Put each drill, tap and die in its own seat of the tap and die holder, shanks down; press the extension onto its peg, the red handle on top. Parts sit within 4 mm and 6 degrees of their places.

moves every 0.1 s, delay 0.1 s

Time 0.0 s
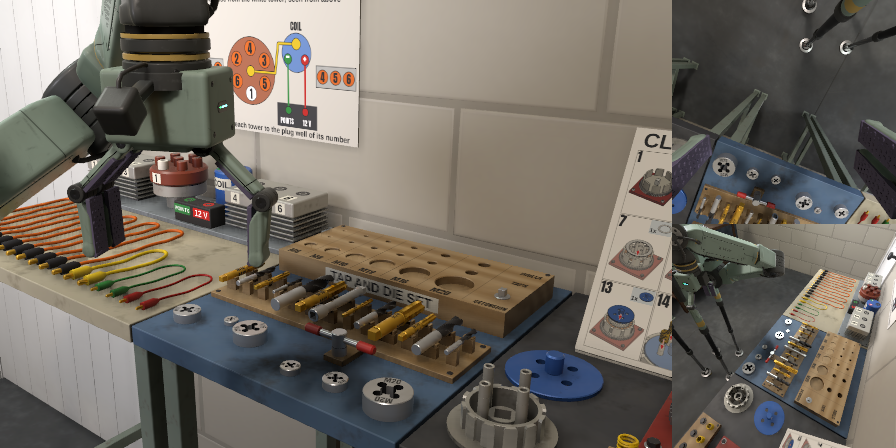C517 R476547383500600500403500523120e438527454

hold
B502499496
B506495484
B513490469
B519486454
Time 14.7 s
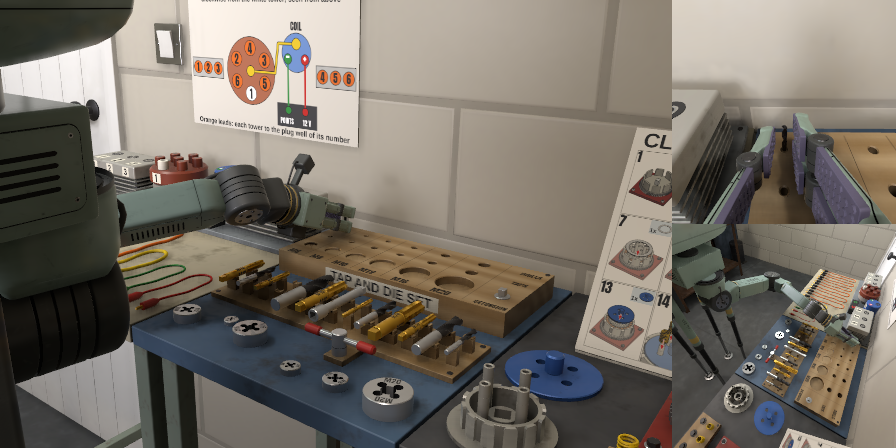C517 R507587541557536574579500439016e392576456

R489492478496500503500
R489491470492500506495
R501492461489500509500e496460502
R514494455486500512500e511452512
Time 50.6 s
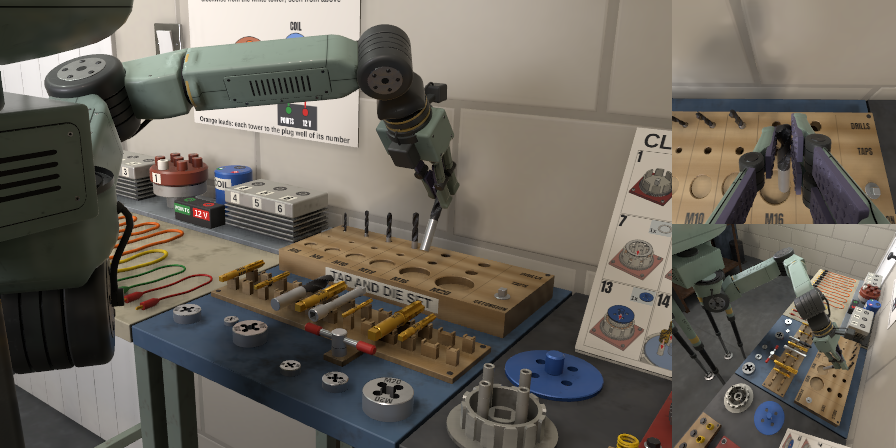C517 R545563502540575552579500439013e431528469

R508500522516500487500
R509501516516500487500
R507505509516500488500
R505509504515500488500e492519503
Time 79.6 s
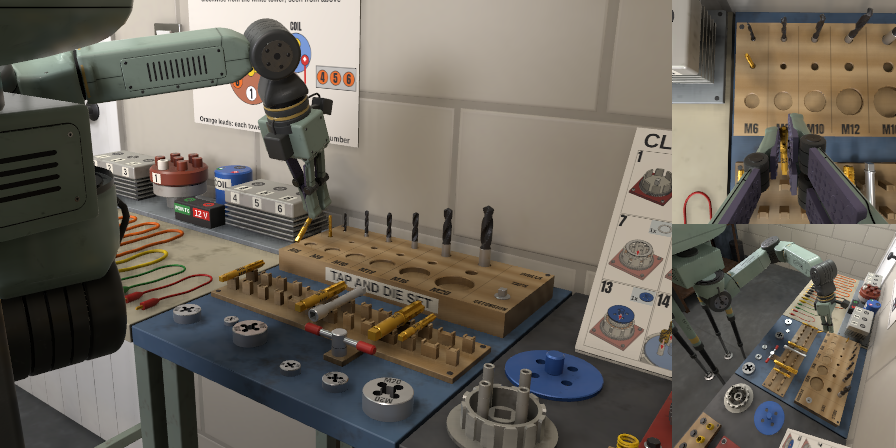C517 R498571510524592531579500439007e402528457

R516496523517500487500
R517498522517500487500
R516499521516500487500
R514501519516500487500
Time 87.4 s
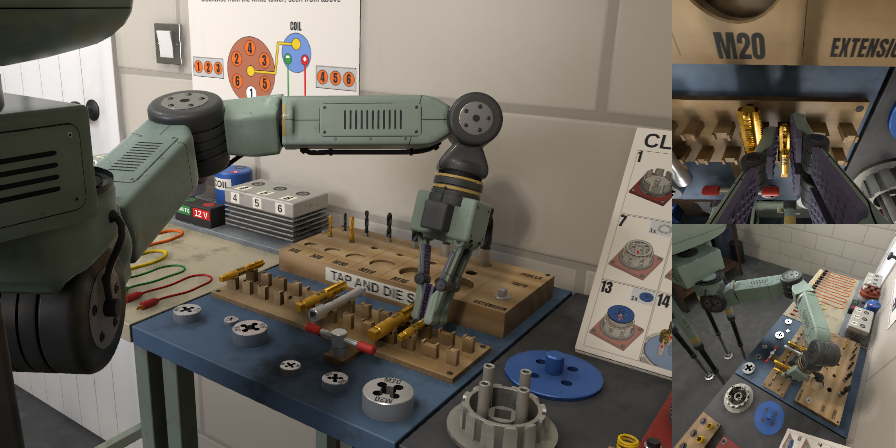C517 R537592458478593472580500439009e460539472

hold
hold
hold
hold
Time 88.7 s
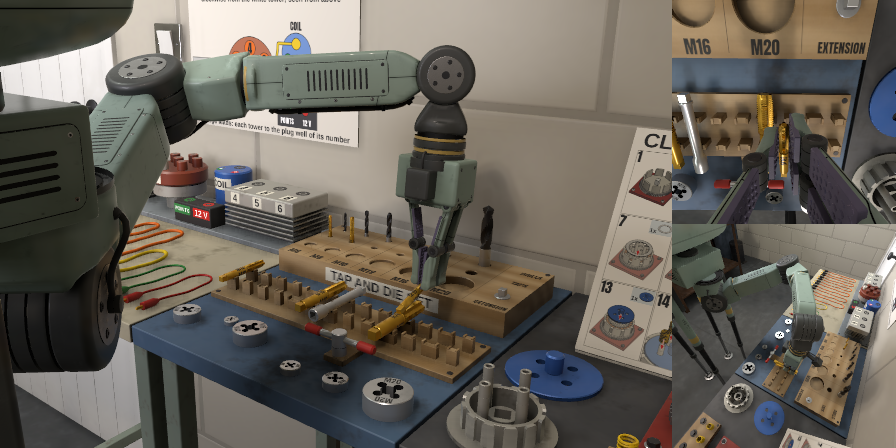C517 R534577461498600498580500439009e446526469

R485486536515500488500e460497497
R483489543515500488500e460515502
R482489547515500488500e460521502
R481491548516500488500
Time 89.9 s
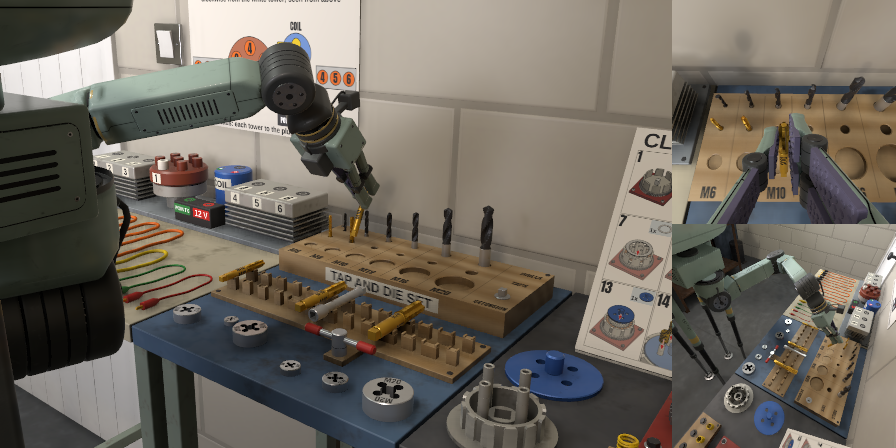C517 R516567511543571556579500439009e403541463

R509503518516500487500
R509507512516500488500
R507511507515500488500
R504514503512500490500
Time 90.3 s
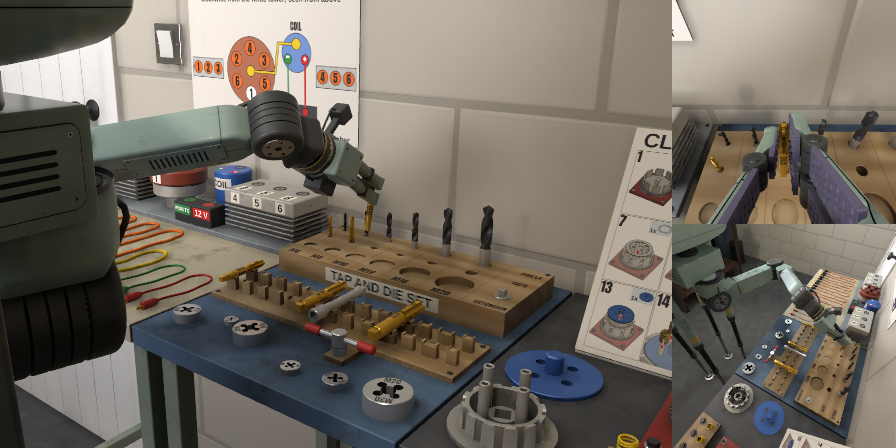C517 R519569518553548570579500439009e399553462

R502514501508500493500
R502511501504500497500
R501508501
R501504500
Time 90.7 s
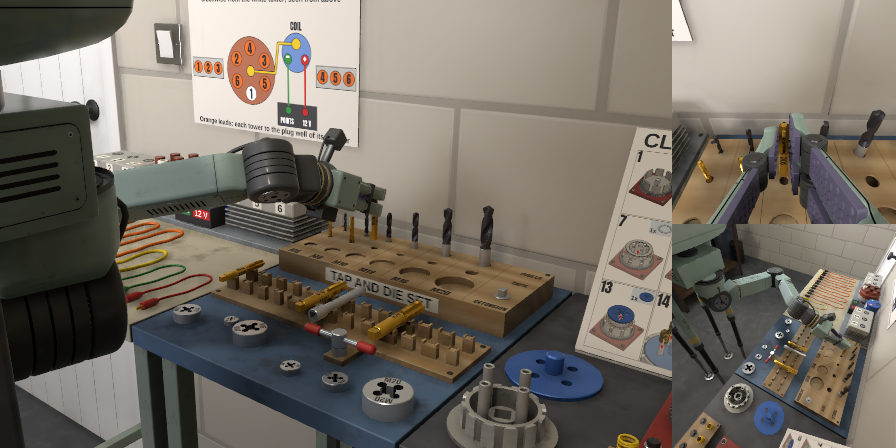C517 R520574519557536574579500439009e397567461

R500502500
hold
R500500500
hold
R499500499
R499501498
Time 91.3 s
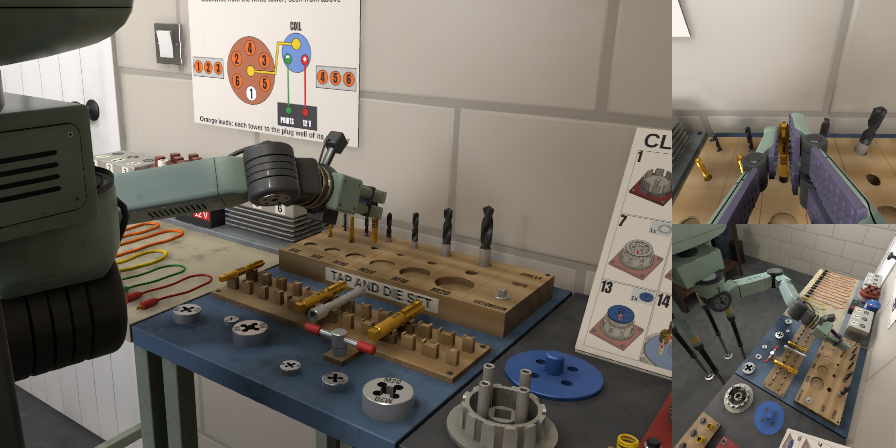C517 R520574519557536574579500439009e397567461

R498502498
R499503499
R499506500
R500508499
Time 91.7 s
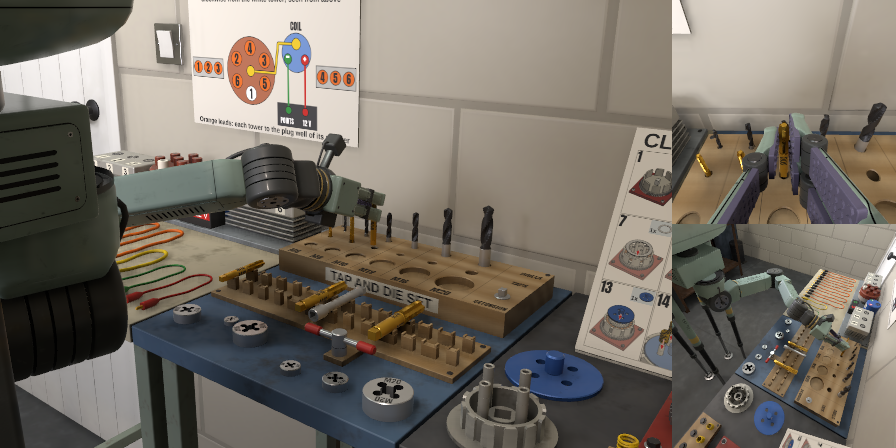C517 R519575519557536574579500439009e396568460

R500506499
hold
hold
R500500500
R500498500
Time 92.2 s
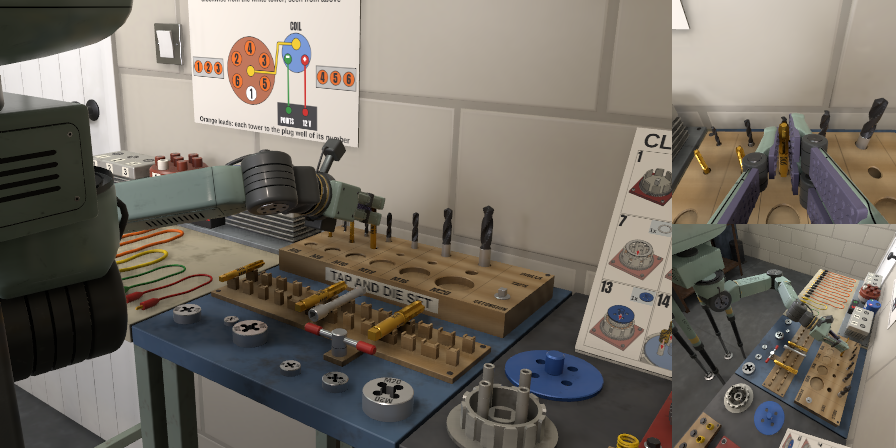C517 R519577518557535574579500439009e396570460

R500495500
R501493500
R501495500
hold
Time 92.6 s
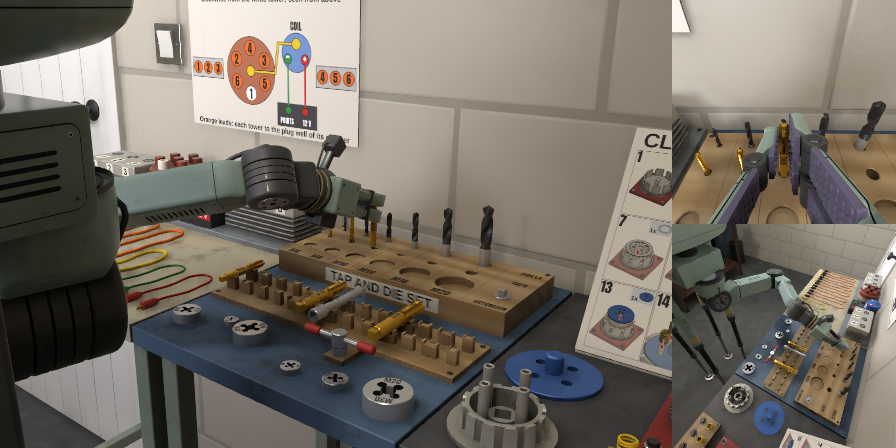C517 R519575518557536574579500439009e397569460

hold
R500500503
R501501505
hold
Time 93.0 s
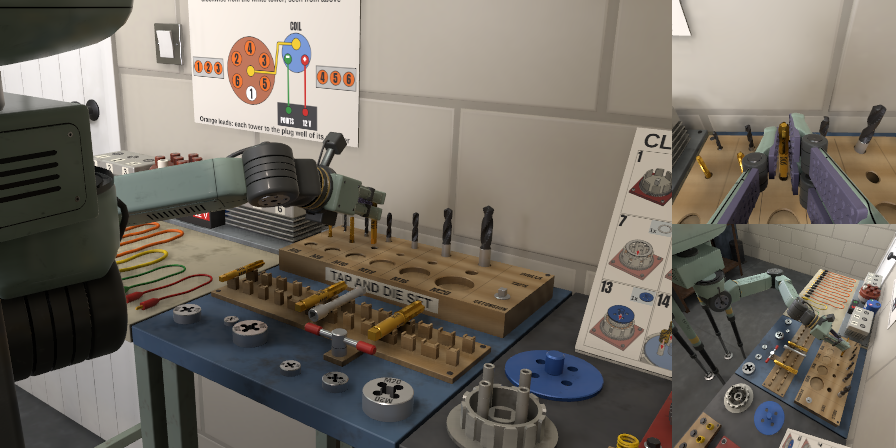C517 R520575519557536574579500439009e397568461

R501501501
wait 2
R500500498
R499501497
hold
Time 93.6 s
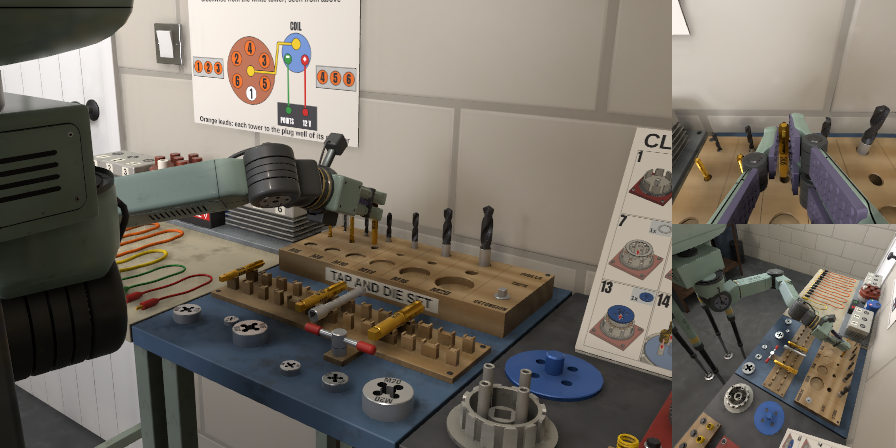C517 R520575519557536574579500439009e397569461

R500502499e500499500
R501506499e500501500
R500509499e500504499
hold
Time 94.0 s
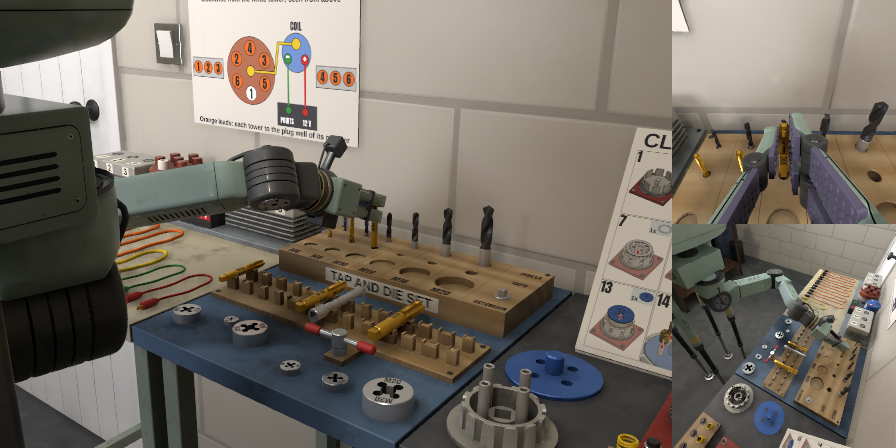C517 R520576519557536574579500439009e397569461

hold
hold
R500507500
R500512500
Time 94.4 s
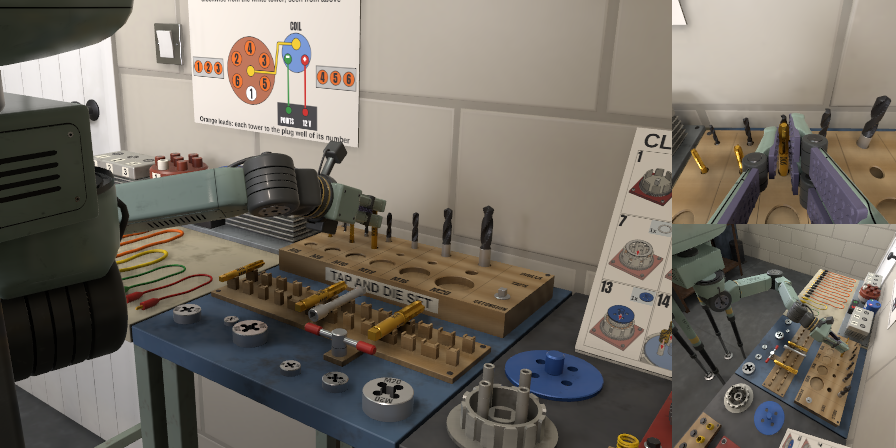C517 R520578519557536574579500439009e397571460

R500514500
R500512500
R499508500
R499503500500500500514
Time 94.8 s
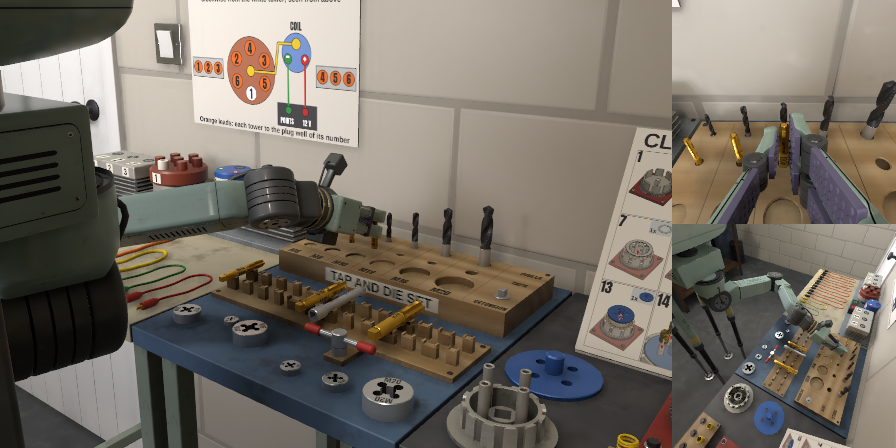C517 R520583519557536574579500439009e397574460

R499501500500500500512
hold
R500500500
hold
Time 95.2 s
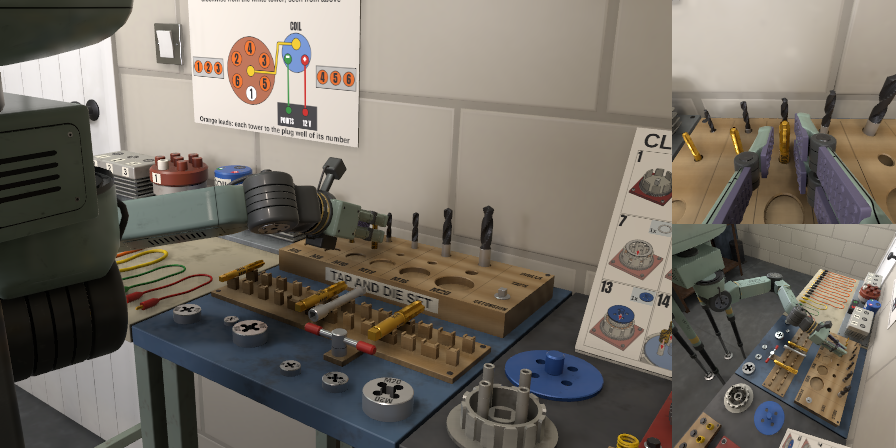C517 R520584519557536574579500439021e396575459

hold
R500499499
R496497495
R492495490e490493495
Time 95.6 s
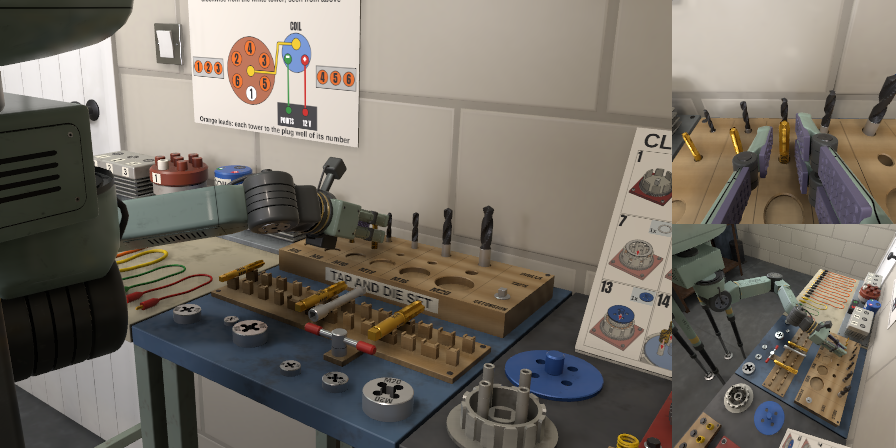C517 R520584518557536574579500439021e396575459

R488494487495500504500e490477497
R486494485489500509500
R484494487486500512500
R483496489484500512500
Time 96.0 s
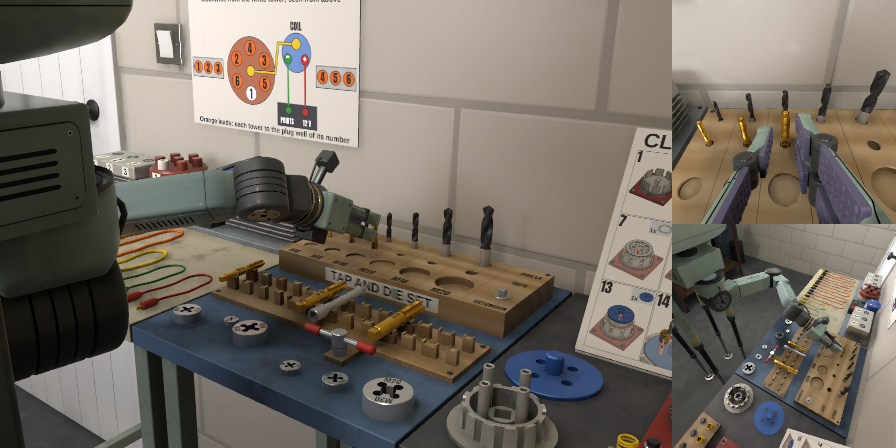C517 R514581513553547570579500439021e392562458

R482497492483500513500
R480497494483500513500
R479497495483500513500
R478499497483500513500
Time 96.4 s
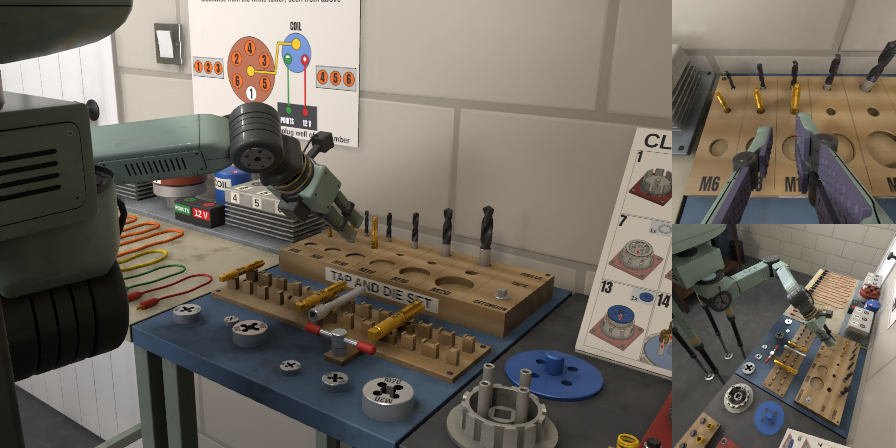C517 R507580510543570557579500439021e392548457

R477499498483500513500
R477498499484500513500
R477498499484500513500
R478499499483500513500
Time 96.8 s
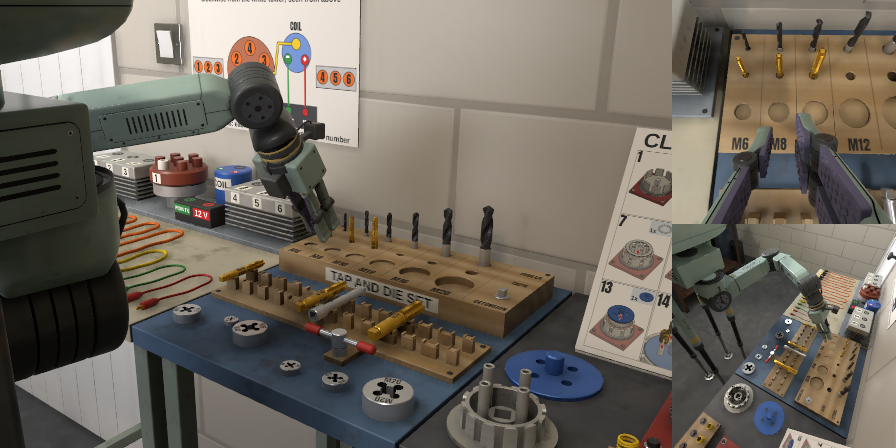C517 R498579509531586540579500439021e394542457

R478500499483500513500
R477500498483500513500
R477500498484500513500
R478501498484500513500
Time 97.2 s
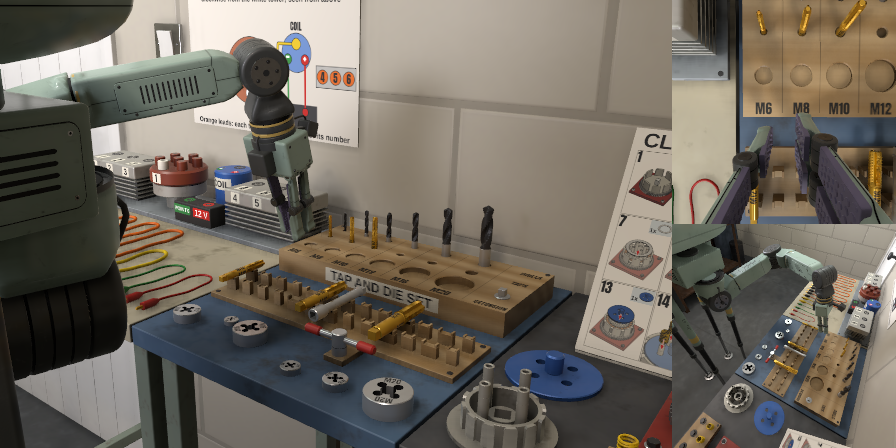C517 R489579508514597517579499439021e400536459

R478505498484500514500
R479510498484500514500
R485514498484500513500
R490516499484500513500e528494510
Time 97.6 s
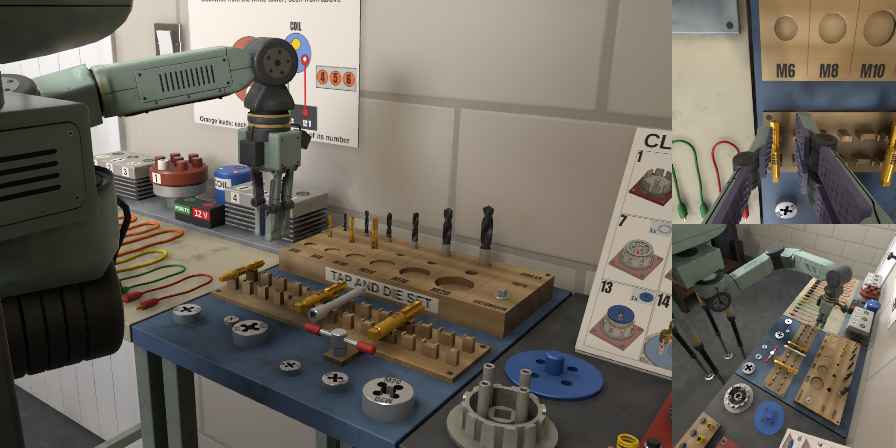C517 R480581507496600494579500439021e407534463

R495515499486500512500e530492509
R498510499489500510500e528493508
R500505499493500506500e518497505
R500501500
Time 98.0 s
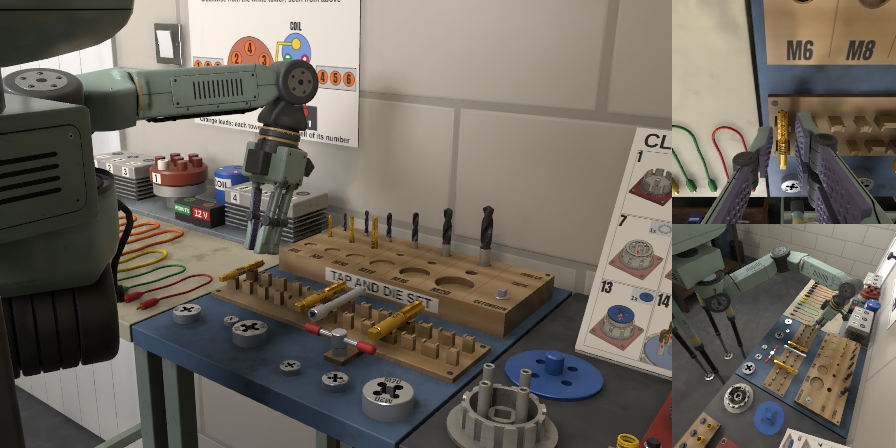C517 R477587506480595474579500439021e418532467

hold
hold
R500505500
R499509500
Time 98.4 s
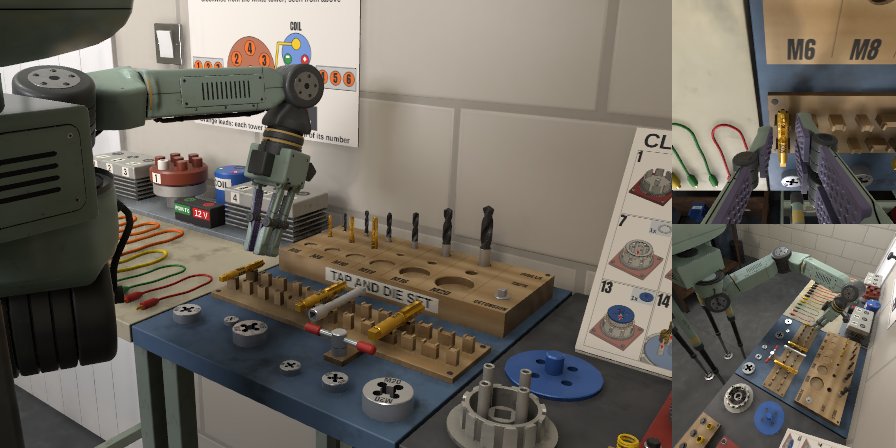C517 R477587506478593472579500439021e420531467

R499512500
R499511500
R499509500
R499506501500499500500
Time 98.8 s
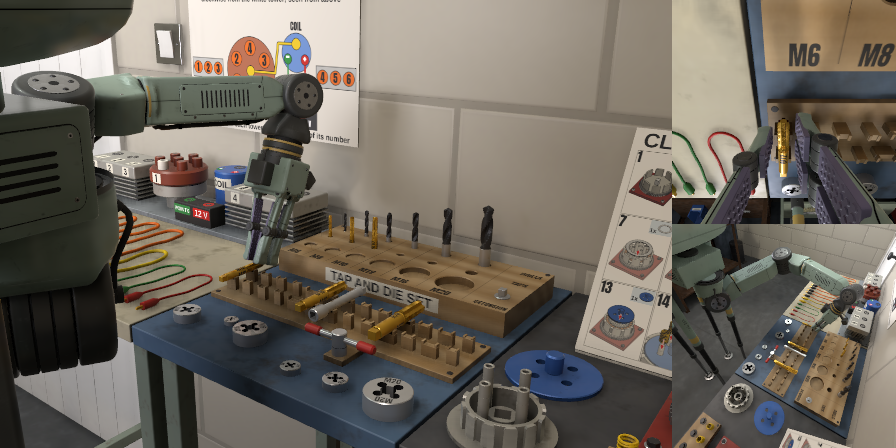C517 R477591506478593472579500439021e419533467

R500504501
hold
hold
R500499500500500500479
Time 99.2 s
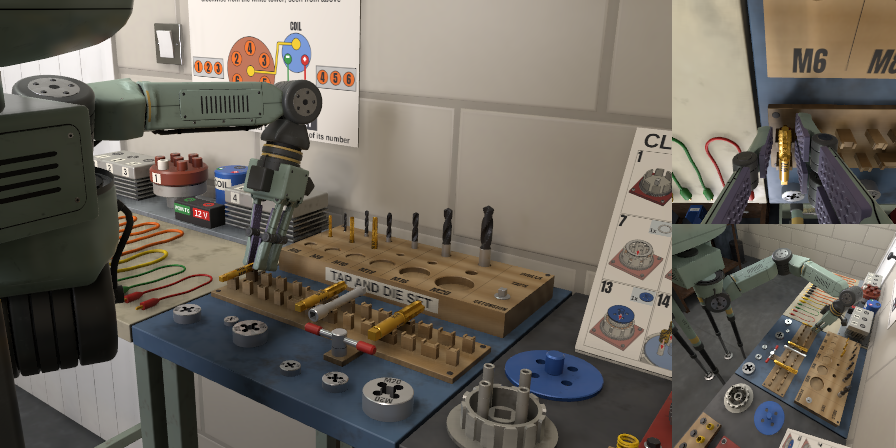C517 R476593506479593472580500439021e419534468

hold
hold
hold
hold
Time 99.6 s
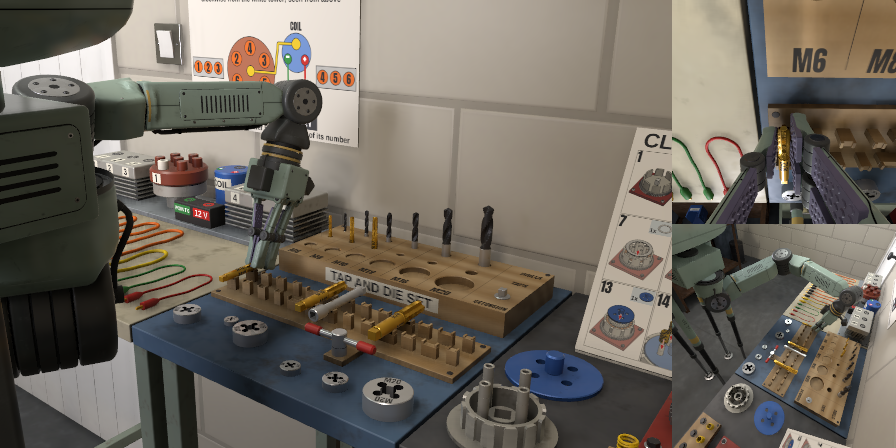C517 R476593506479593472580500439011e419534468

hold
hold
hold
hold
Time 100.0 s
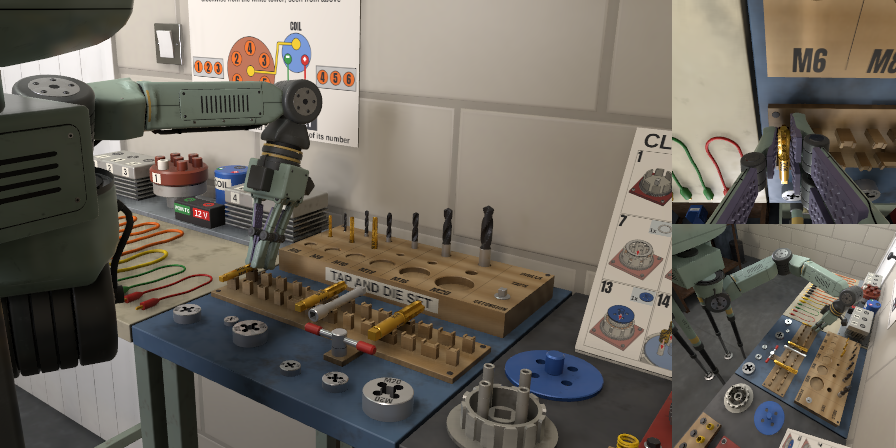C517 R476593506479593472580500440011e419534468

hold
R500499499501500500500
R499493499504500497500
R499485499508500494500
R499475498511500491500
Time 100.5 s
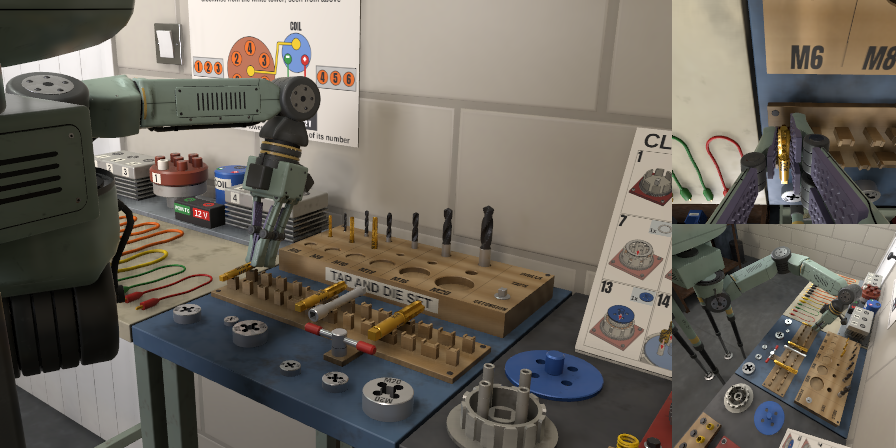C517 R476591506481595475580500439011e417533467

R503469497513501489500
R510467498515501488500
R519470499515500487500
R529477500515500487500e490497494
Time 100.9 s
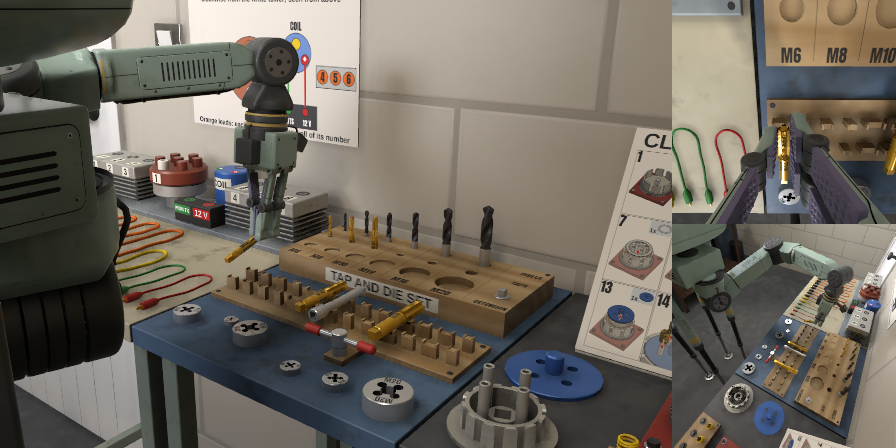C517 R479578505496600496579500439011e407526460

R536484500515500488500e495510502
R539488500515500488500e497513504
R539490499515501487500
R539490499515501487500
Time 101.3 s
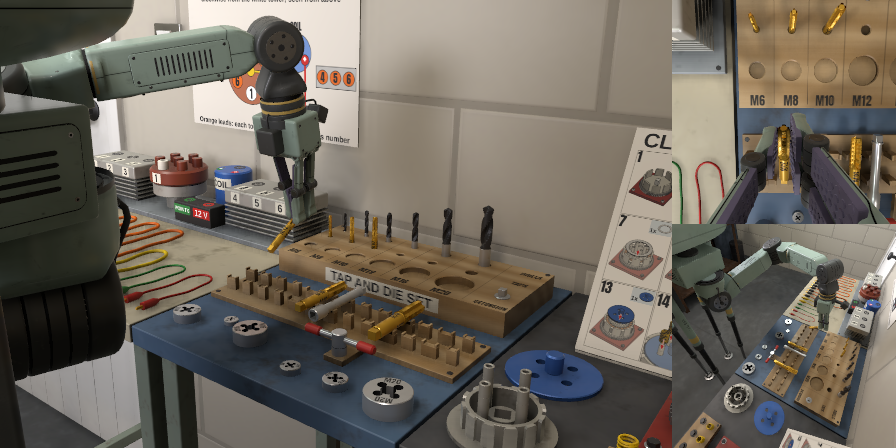C517 R496571505516597520579500438011e404528459

R538491498515501487500
R538491498515500487500
R538491498516500487500
R537492499516501487500
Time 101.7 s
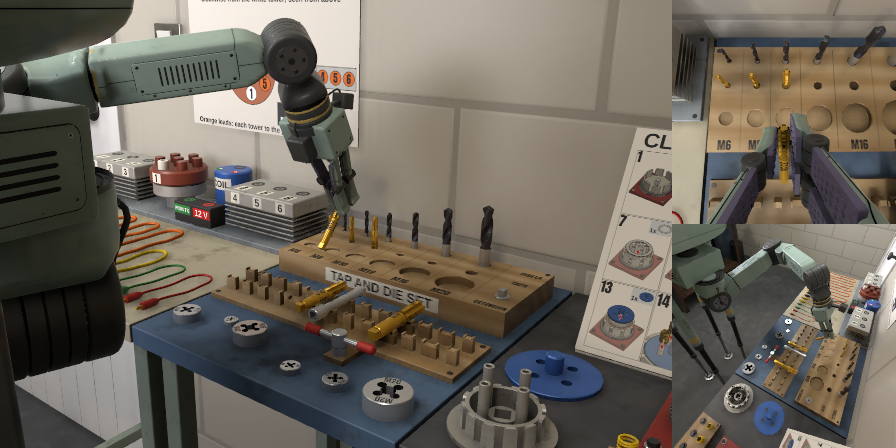C517 R512567505532586540579500438011e405528460

R536495501516501488500
R532498505515500487500
R528499509515500487500
R520501513515501487500
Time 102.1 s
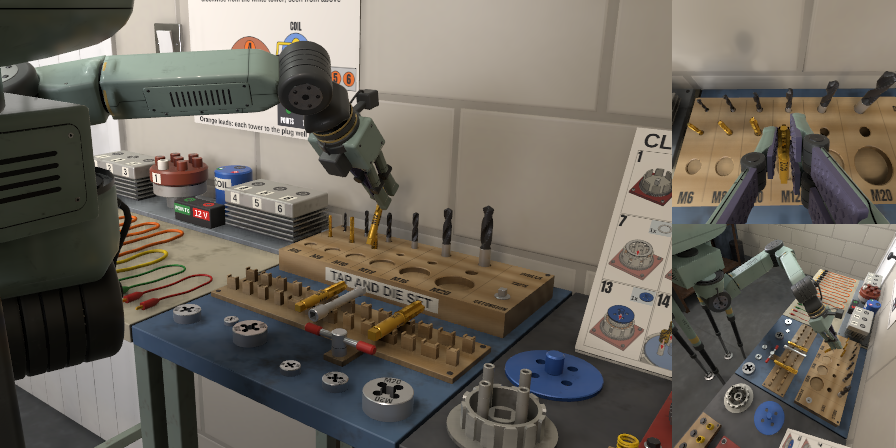C517 R524566506544571555578499438011e407529461

R515502514516501488500
R508506511516500488500
R506510507516500488500
R503513503512500490500
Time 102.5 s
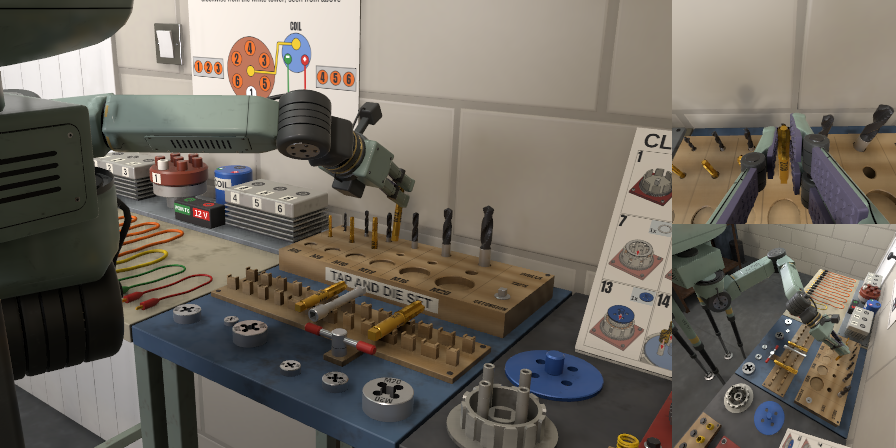C517 R530567511555548568578500437011e406538464

R501513500508500493500
R500510500504500497500
R500508501
hold
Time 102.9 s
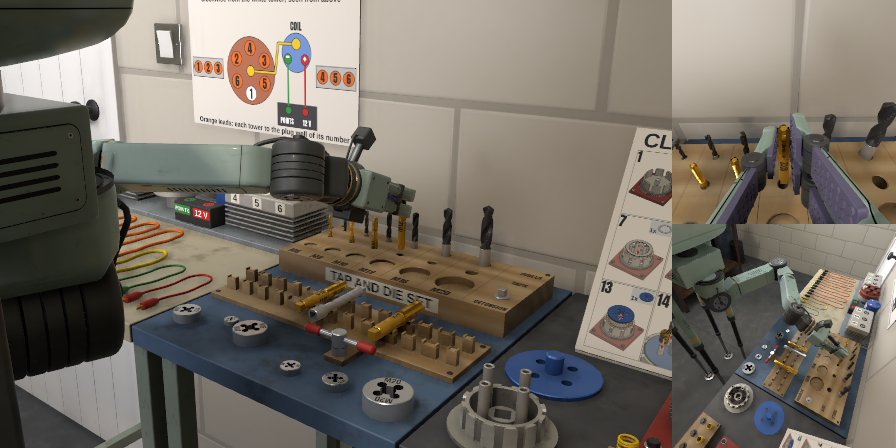C517 R530572511559536573578500437011e404552465

hold
hold
R499502500
R498504501
R499507500
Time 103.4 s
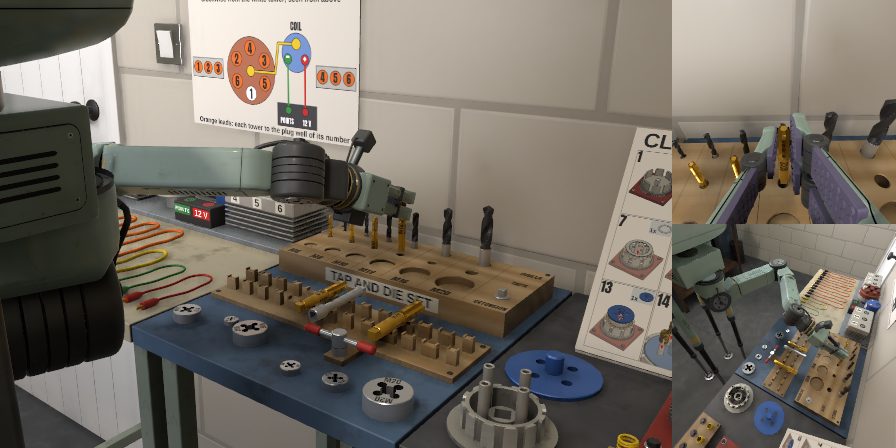C517 R530573511559536573578500437011e404552465

R500508500
R500506500
hold
hold
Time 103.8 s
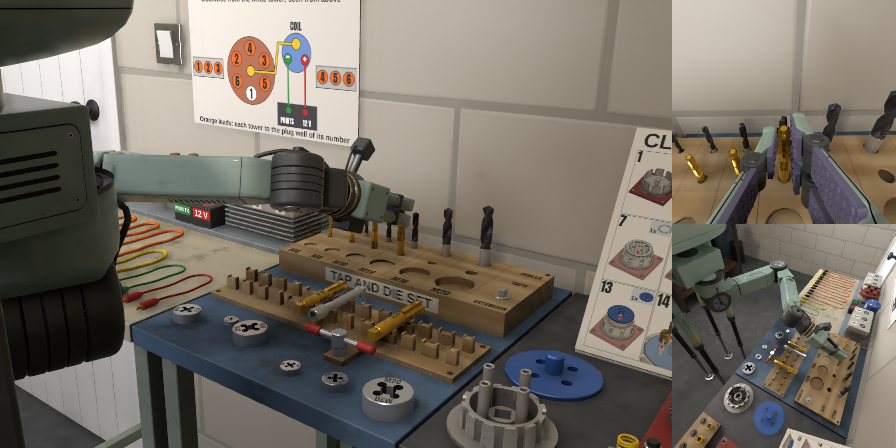C517 R530575512559536573578500437011e404554465

hold
R500506499
R500511499
R500513500e500507501
R500510500e499503500
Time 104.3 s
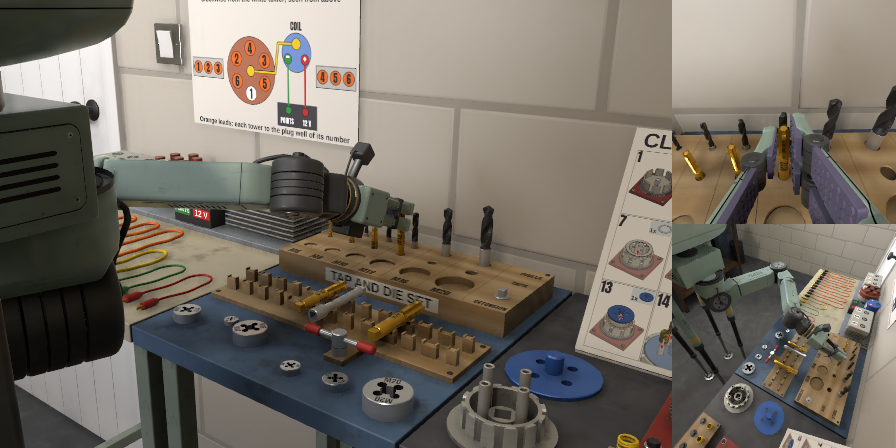C517 R530578512559536573578500437011e403557465

R500506500
R500504500500500500514
R500500500500500500512
hold
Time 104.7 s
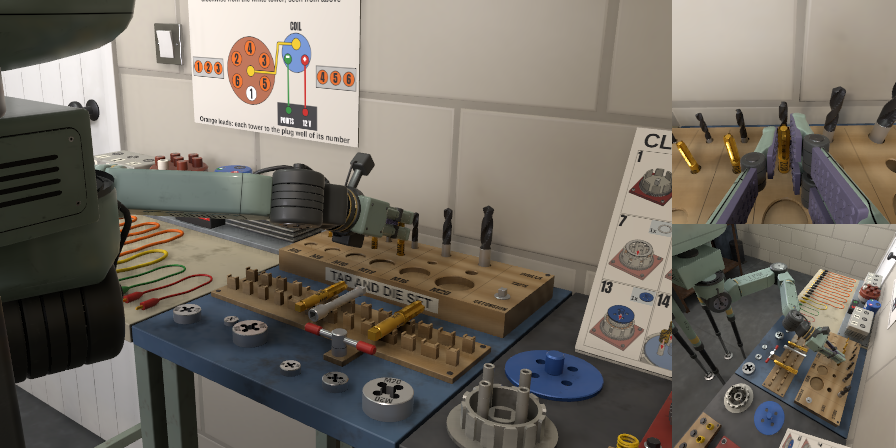C517 R530581512559536573578500437012e404558465

hold
hold
hold
R499500499
R496498495
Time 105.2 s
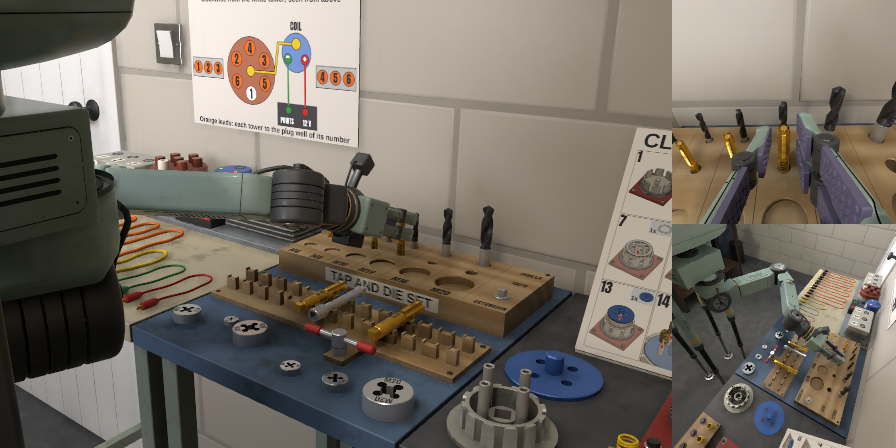C517 R530581511559536573578500437023e404558465

R492496491499500501500
R490495489495500504500
R490496488490500508503
R490497487486500511503e502455495
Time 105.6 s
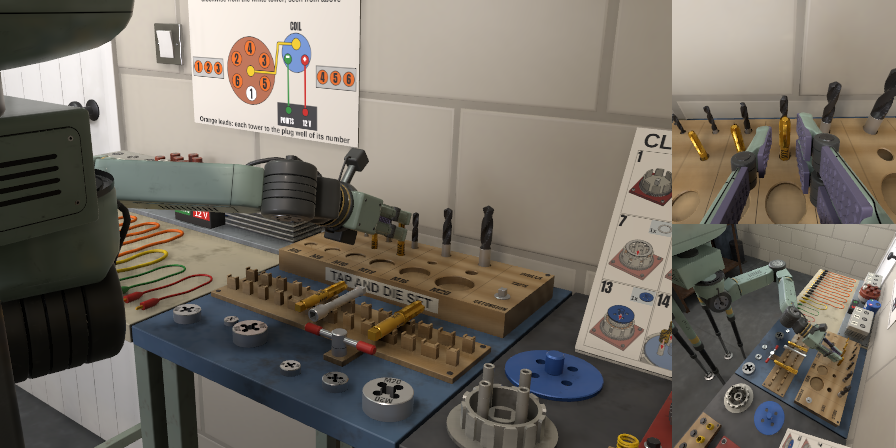C517 R527579508557541571578500437023e401555464

R490497487484499513503e505454495
R489496487483499513496e508460495
R490498487484500513500e508468495
R489499487484500513500
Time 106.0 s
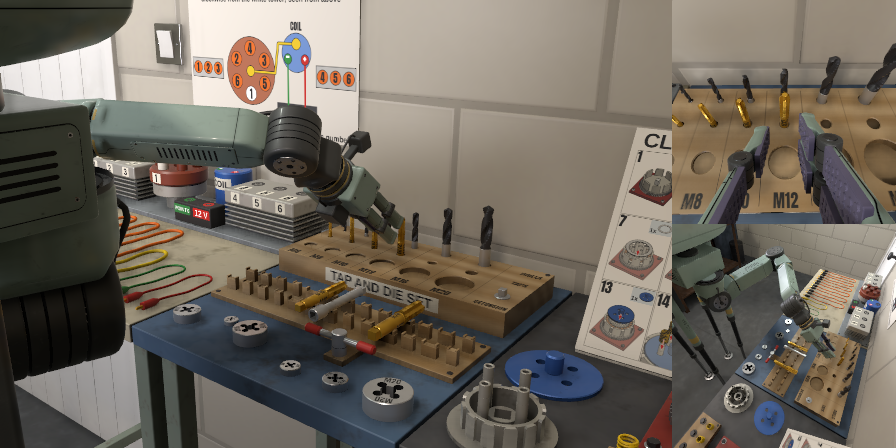C517 R522578502546568557578500438023e403535461

R490499487483500513500
R490500487483500513500
R490501486483500514500
R489501486484500514500e517502509
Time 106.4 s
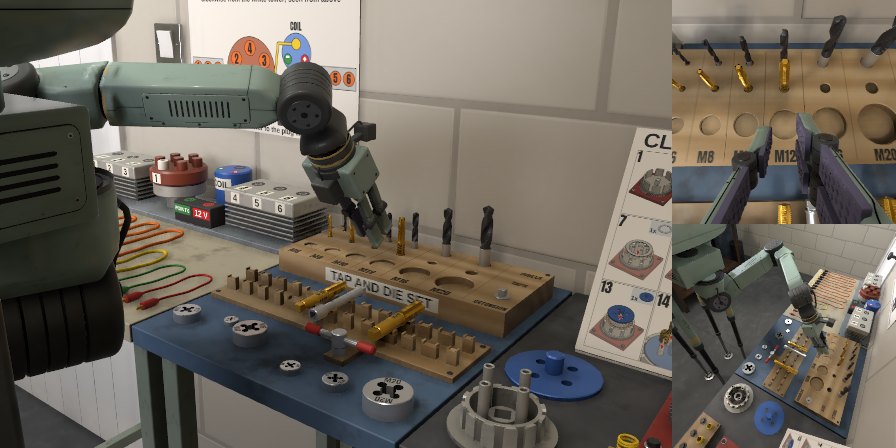C517 R518578497534584541578499438022e407529461

R489501486484500513500e517510512
R489502487484499513500e518506510
R489503487484499513500
R489504487484499513500
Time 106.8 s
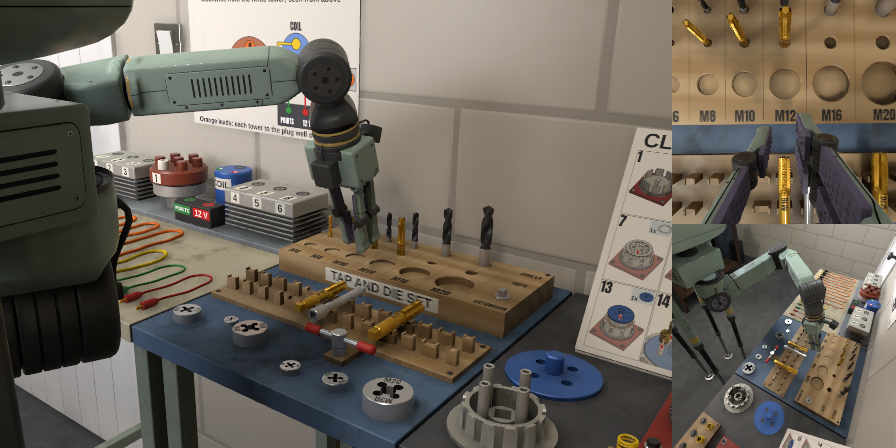C517 R513578491517596521578499438022e413530464

R489506487483499513500
R490509488483500514500
R491511490484500514500
R493513492484500514500e525500506
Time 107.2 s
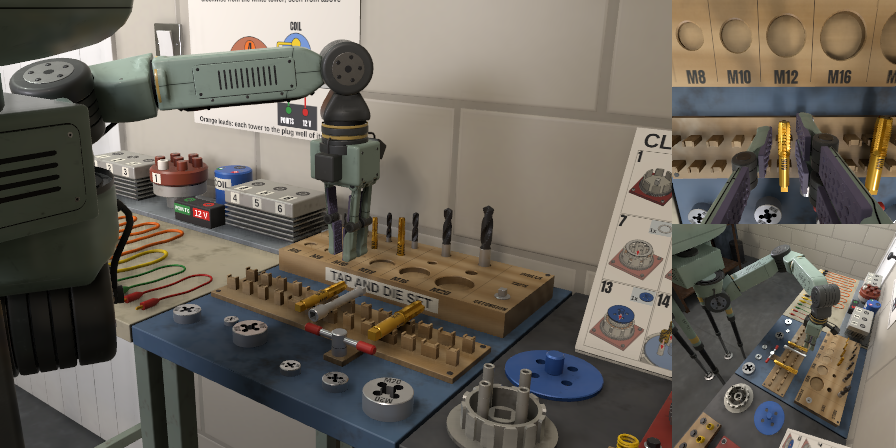C517 R509581485499600497579499438022e421529467

R495514494485499513500e526501506
R498512496486500512500
R499510498488500510500
R500505500493500506500
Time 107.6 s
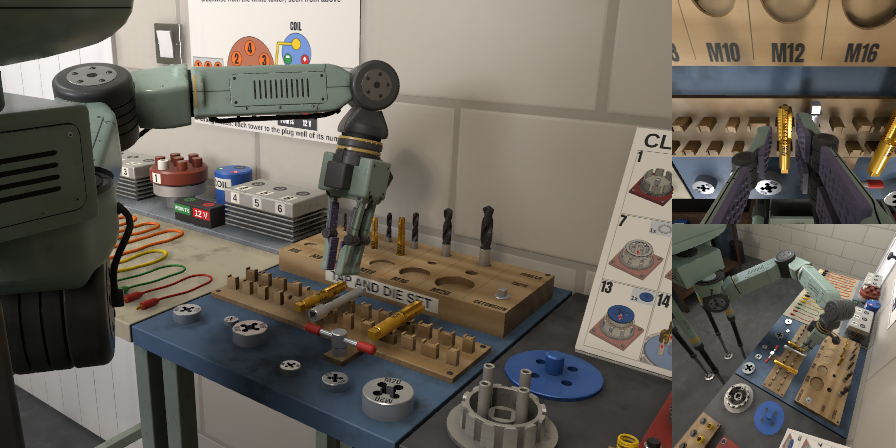C517 R508586483481595476579500439022e432531470

hold
hold
hold
R500506500
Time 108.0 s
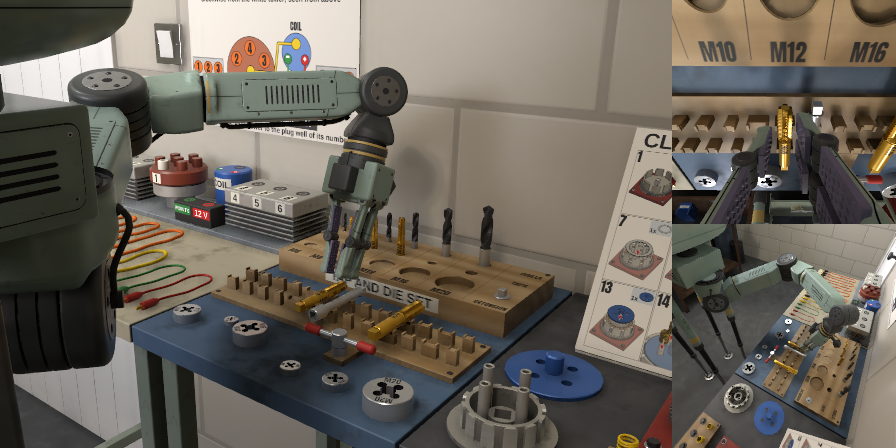C517 R507587483478593472579500439022e436532471

R499511500
R499513500
R499511500
R500510499
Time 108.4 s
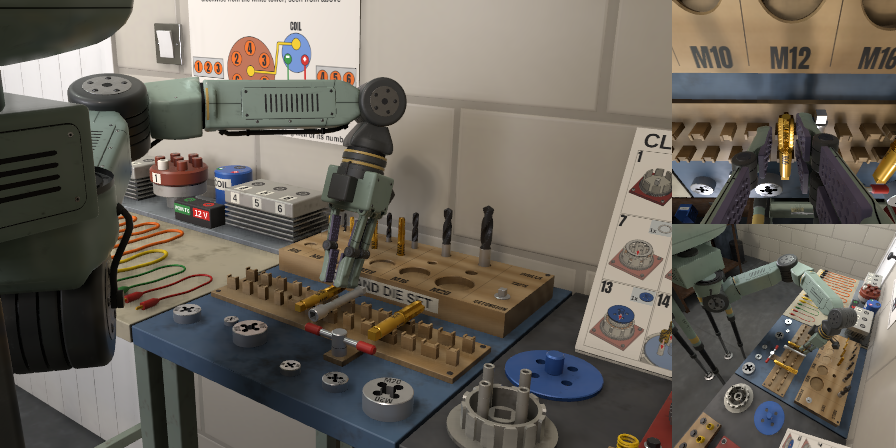C517 R507591483478593472579500439022e435534471

R500507499
hold
R501500500
R501499500500500500478
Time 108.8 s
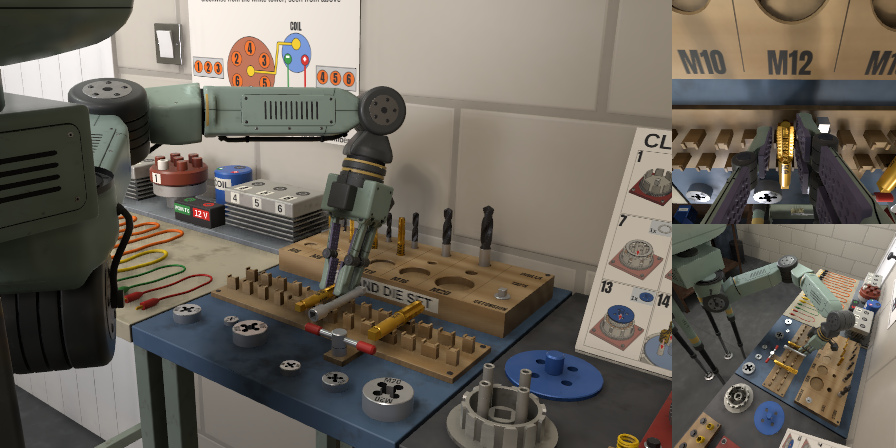C517 R507593483478593472579500439022e435535472

hold
R500500500
hold
hold
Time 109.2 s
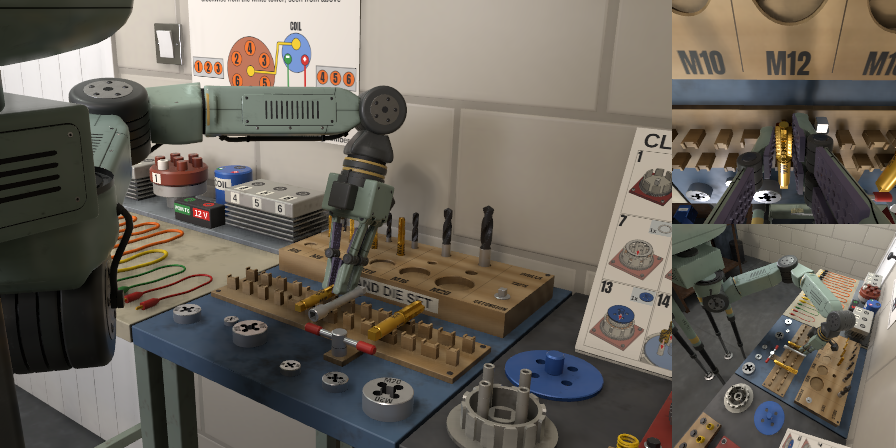C517 R507593483478593472579500439015e435535472

hold
hold
hold
R500499500500500499500
R500491499505500495500
